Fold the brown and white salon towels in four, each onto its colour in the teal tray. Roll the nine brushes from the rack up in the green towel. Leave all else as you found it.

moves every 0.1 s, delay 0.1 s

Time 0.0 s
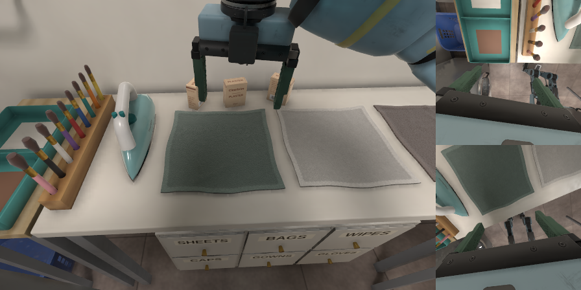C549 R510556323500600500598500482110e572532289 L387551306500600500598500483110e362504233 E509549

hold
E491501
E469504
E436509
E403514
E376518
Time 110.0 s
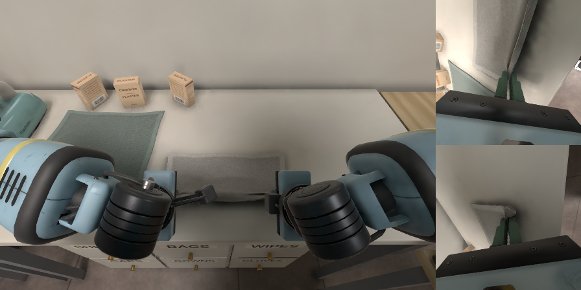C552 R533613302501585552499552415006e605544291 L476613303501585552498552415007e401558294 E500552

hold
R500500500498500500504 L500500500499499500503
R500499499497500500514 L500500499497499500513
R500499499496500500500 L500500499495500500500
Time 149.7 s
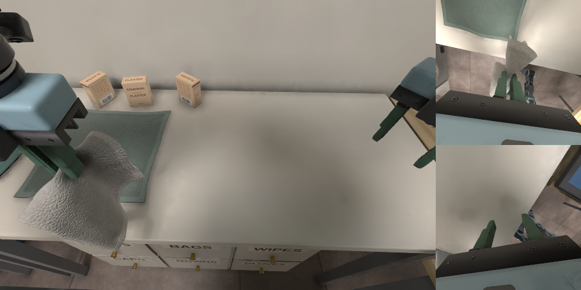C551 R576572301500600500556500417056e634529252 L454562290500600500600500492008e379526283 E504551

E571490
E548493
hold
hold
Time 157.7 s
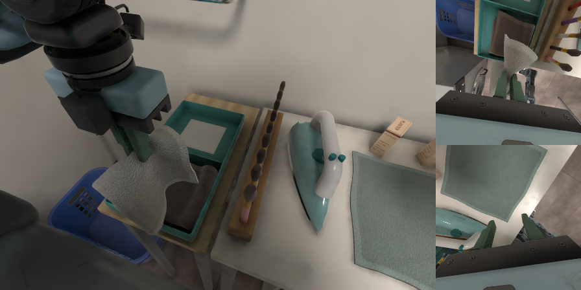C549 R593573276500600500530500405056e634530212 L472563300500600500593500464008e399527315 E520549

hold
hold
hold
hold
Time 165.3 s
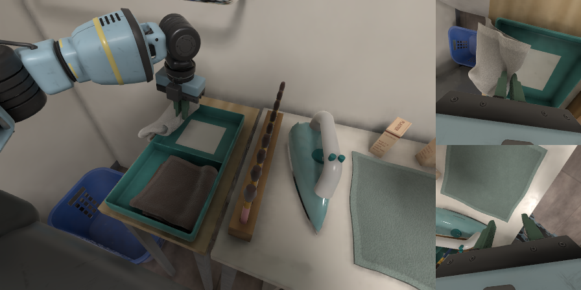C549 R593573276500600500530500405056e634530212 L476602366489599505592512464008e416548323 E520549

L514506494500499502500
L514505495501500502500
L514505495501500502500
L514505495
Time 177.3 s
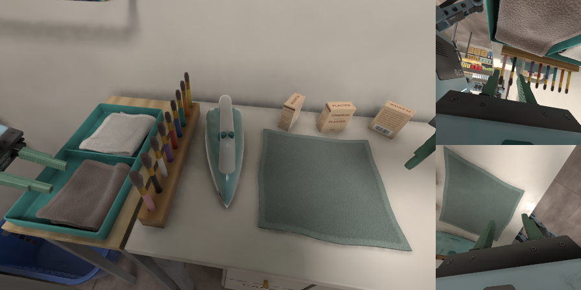C549 R582572294500600500548500412056e634530240 L428585305588547494507500600038e350543239 E509549

B500468499
B500471499
B500475499
B500479499
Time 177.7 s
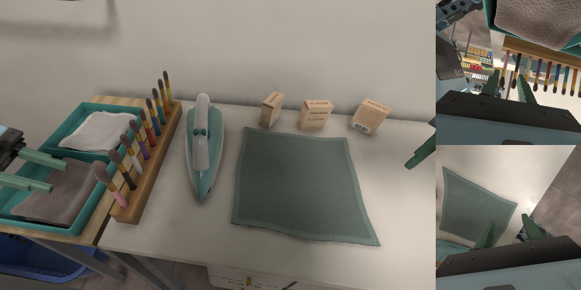C549 R582572294500600500548500413056e634530240 L428584305588547494507500600038e351543239 E509549

B500483500
B500487500
B500492500
hold
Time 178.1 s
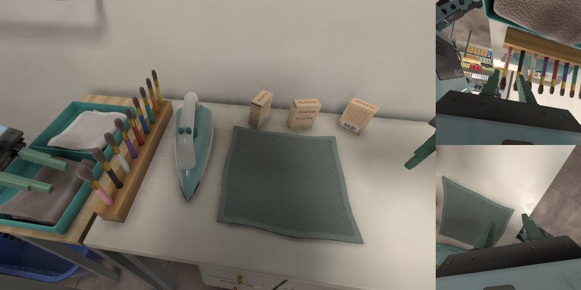C549 R582572294500600500548500413056e635530240 L428584305588547494507500600038e352543238 E509549

hold
L504505499500500500503
L511509497500500500495
L514511497500499500500
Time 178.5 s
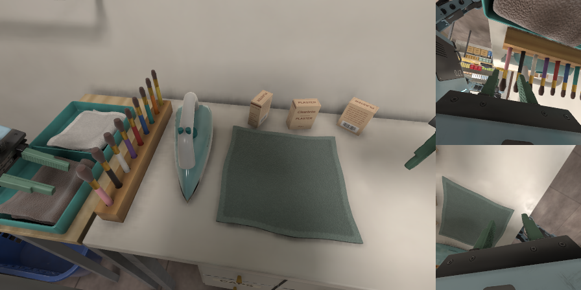C549 R582572294500600500548500412056e636530239 L430586305588547493507500600039e353543239 E509549

L513510498500499500497
L511509497
L511508498
L511507498
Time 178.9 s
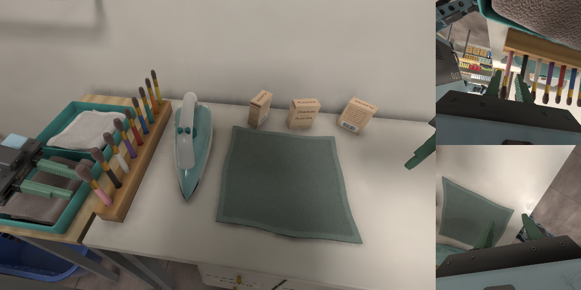C549 R582572294500600500548500412056e636530239 L435590303588547494507500600030e353543240 E509549

L511507499
L511507499
L510506499
L510505499
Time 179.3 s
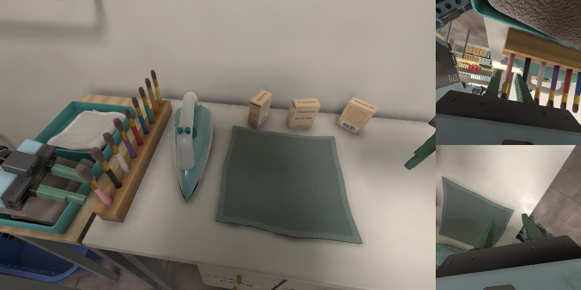C549 R582572294500600500548500412056e636530239 L440593303588547494507500600030e353544243 E509549

L510505500
L509505500
L508504500
L505502500
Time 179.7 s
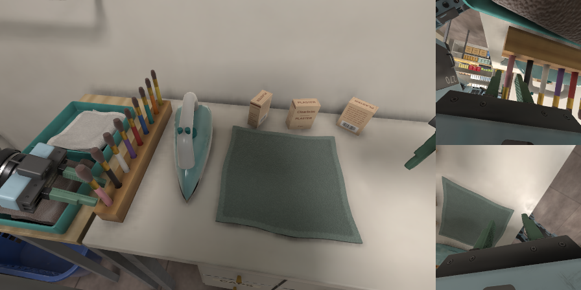C549 R582572294500600500548500412056e636530239 L444595303588547494507500600030e353546246 E509549

hold
hold
L500500500500500499492
hold
hold
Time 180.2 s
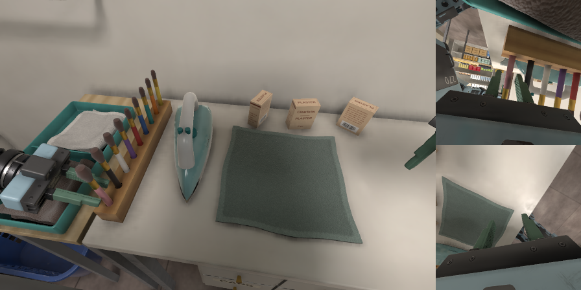C549 R582572294500600500548500412056e636530239 L445595303588547494507500600026e354546246 E509549

hold
L500500500500500500491
hold
L500500500500500500494
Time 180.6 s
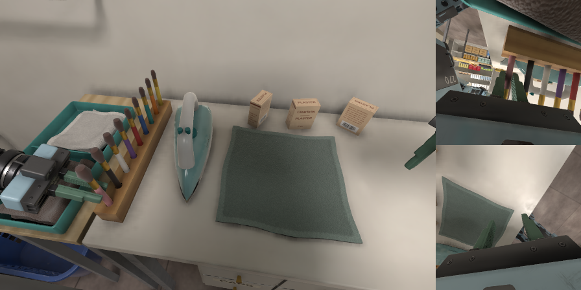C549 R582572294500600500548500412056e636530239 L445596303588546494506500600013e354546246 E509549

hold
hold
hold
L500495500500500500496
L500490500
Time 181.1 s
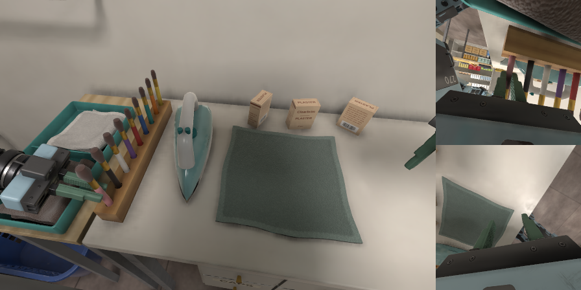C549 R582572294500600500548500412056e636530239 L445596303588546494506500600011e354546246 E509549

L500487500
L500486500
L500484500
L500482500
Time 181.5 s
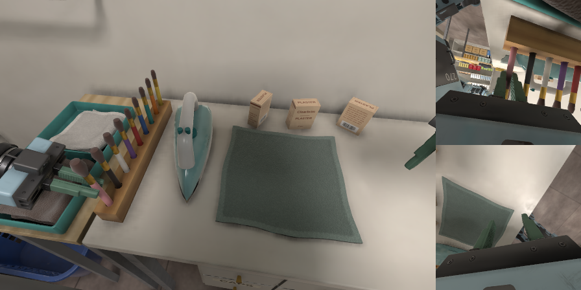C549 R582572294500600500548500412056e636530239 L445590303588546494506500600011e353545245 E509549

L500481500
L501480499501500500500
L504476498505502501500
L508471496509505502500
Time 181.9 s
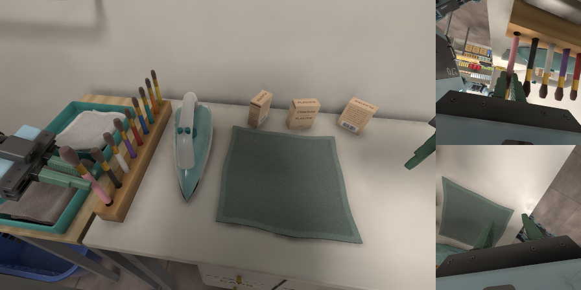C549 R582572294500600500548500412056e636530239 L445582303588547495506499600011e353544243 E509549

L513468494511507503500
L517467493512507503500
L520472493512507503500
L521479494511507502500
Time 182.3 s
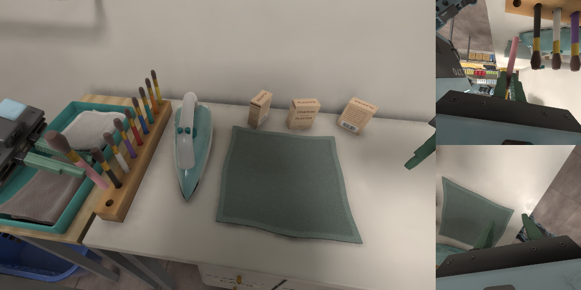C549 R582572294500600500548500412056e636530239 L450569300586551495515484598011e353543244 E509549

L520487496512509502500
L519494498513511502500
L519497500513511501500
L519497501513511501500
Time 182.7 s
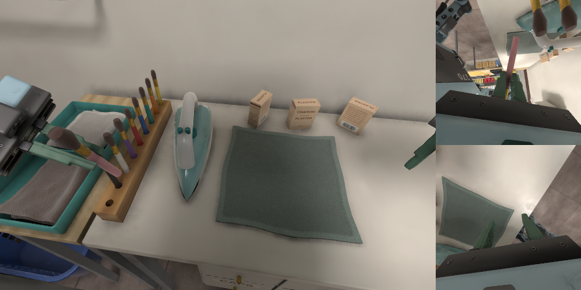C549 R582572294500600500548500412056e636530239 L459563298583555493529467590011e355544253 E509549

L519497502514511502500e509500525
L520498504514511502500e511499527
L520499505514511501500
L520499506514511501500
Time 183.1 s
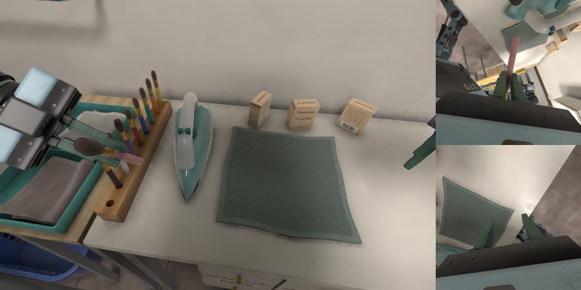C549 R582573294500600500548500412056e636530240 L468562299581559491544451575011e359545264 E509549

L520498508514511502500
L521499508513512502500
L521499508513512502500
L520499509514511502500
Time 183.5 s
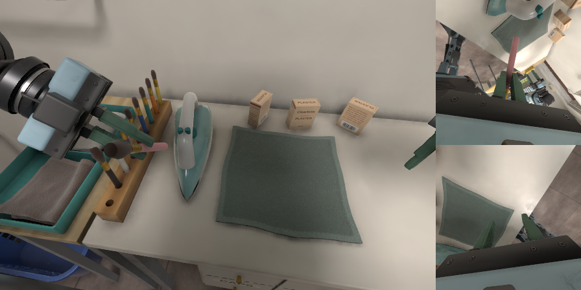C549 R582572294500600500548500412056e636530240 L477561302577562489557439555011e366546276 E509549

L519500509514511502500
L519500509513511501500
L520500509513511501500e519496520
L519500508514511502500
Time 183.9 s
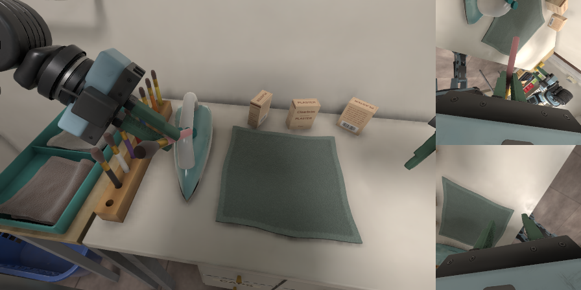C549 R582572294500600500548500412056e636530240 L485561306574566489566431531011e375546287 E509549

L519500508514511502500
L518501508513511502500
L517501508512512501500
L517502507512514501500
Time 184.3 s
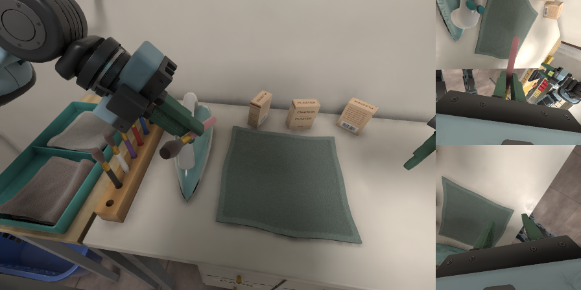C549 R582573294500600500548500412056e636530240 L494561309571570491571429505011e383545295 E509549

L517503506511514502500
L517504507511514502500
L518505507511514502500
L517506507511514502500
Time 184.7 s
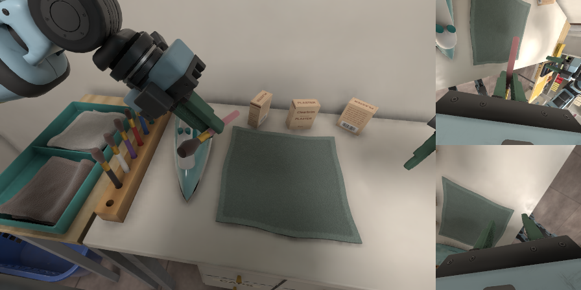C549 R582573294500600500548500412056e636530240 L501563312567573489570433478011e393545301 E509549

L517507508511514501500
L516508508511514501500
L516509508511514502500e520498509
L517509508511514502500
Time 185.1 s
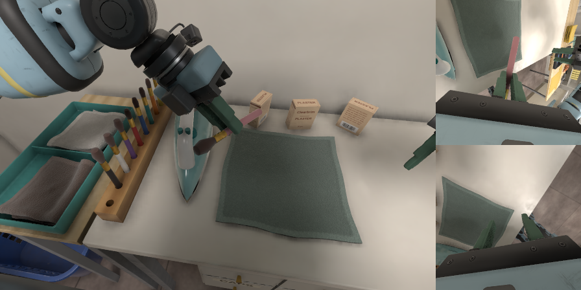C549 R582573294500600500548500412056e636530240 L509566316563577487564440452011e402546306 E509549

L517510508511514502500
L516511508510514501500
L515512508510514501500
L515512508511514502500
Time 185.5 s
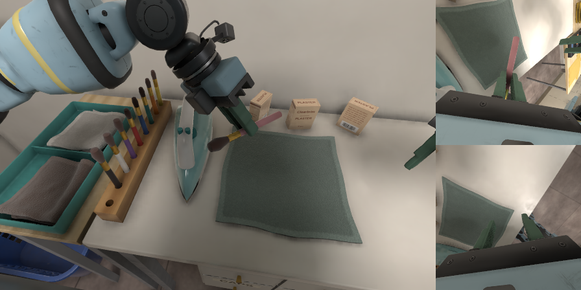C549 R582572294500600500548500412056e636530240 L516570319558580487552451431011e411546309 E509549

L515513509511513502500
L515514509511514502500
L515514509511514501500
L516514509511514501500
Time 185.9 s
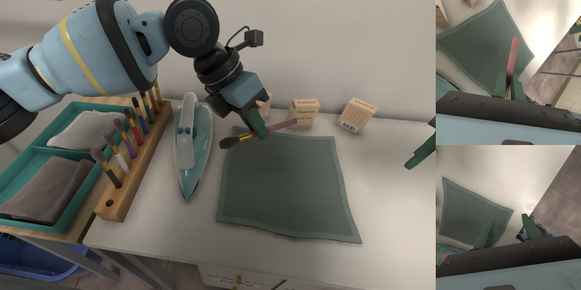C549 R582572294500600500548500412056e636530240 L522576323553584488537465414011e420547311 E509549

L515515509511514502500
L514514509510513502500e517499502
L508508505507508501500
L502502502
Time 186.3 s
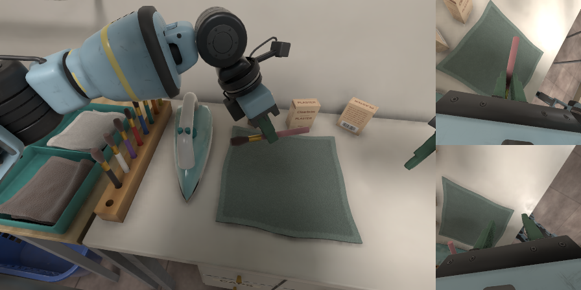C549 R582572294500600500548500412056e636530239 L529582326549587491518480404011e429548312 E509549

L500500500
L500500500
hold
hold
hold
